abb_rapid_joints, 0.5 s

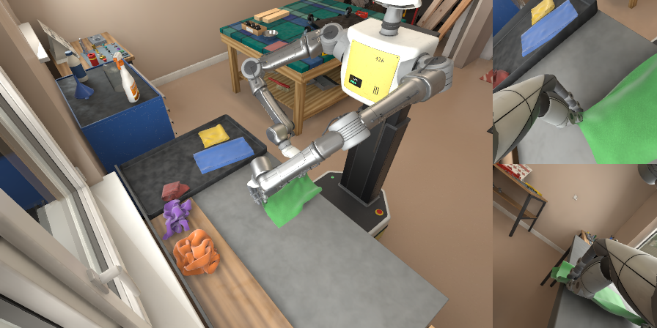R joints 56 50 -103 114 42 1 7, 441 -10 44, 0 39 -92, -1 92 39, 0, tips 16 36 134, 23 50 134, 6 51 135, -11 52 131. L joints 85 12 -129 39 -29 47 110, 683 -7 45, -1 39 -92, -1 92 39, 0, tips 17 -43 135, 24 -55 136, 7 -55 135, -11 -52 132. Torso joints 789. Base. Camera 1138 607 1061, -37 -59 -72, -81 59 -7
T_ROB_R: MoveAbsJ [55.8,49.6,-102.6,114.0,42.1,1.3,6.9], vmax, fine, tool0;
T_ROB_R: g_MoveTo 0.0;
T_ROB_R: Set_thumb [16.2,36.4,134.1];
T_ROB_R: Set_index [22.7,49.7,134.1];
T_ROB_R: Set_middle [6.0,50.7,135.4];
T_ROB_R: Set_ring [-11.2,51.5,131.3];
T_ROB_L: MoveAbsJ [84.7,12.0,-128.7,39.3,-28.6,46.5,110.2], vmax, fine, tool0;
T_ROB_L: g_MoveTo 0.0;
T_ROB_L: Set_thumb [17.2,-42.8,134.8];
T_ROB_L: Set_index [24.4,-55.5,136.1];
T_ROB_L: Set_middle [6.9,-55.0,135.5];
T_ROB_L: Set_ring [-11.0,-51.6,131.7];
Set_torso [789.3];
Set_base [0.0,0.0,0.0];

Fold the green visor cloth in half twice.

T_ROB_R: MoveAbsJ [56.1,50.4,-109.4,108.0,42.2,15.2,5.0], vmax, fine, tool0;
T_ROB_R: Set_thumb [18.2,56.6,126.9];
T_ROB_R: Set_index [21.8,40.8,130.3];
T_ROB_R: Set_middle [6.0,45.4,131.9];
T_ROB_R: Set_ring [-11.2,52.2,131.3];
T_ROB_L: MoveAbsJ [77.5,-0.3,-128.6,15.6,-32.8,57.9,110.5], vmax, fine, tool0;
T_ROB_L: Set_thumb [20.0,-64.9,126.1];
T_ROB_L: Set_index [21.6,-41.1,129.9];
T_ROB_L: Set_middle [6.2,-48.1,132.0];
T_ROB_L: Set_ring [-11.0,-52.0,131.7];
Set_torso [790.8];
Set_base [-0.1,0.0,0.0];
